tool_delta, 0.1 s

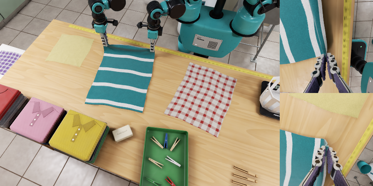R -231 830 826, -1 100 0, 18 0 98, 6. L 52 831 774, -1 100 0, 19 0 98, 4. Camera 905, -2 87 49, 100 3 0

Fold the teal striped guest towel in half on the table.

R501463463502501500499 L500462462500501500496
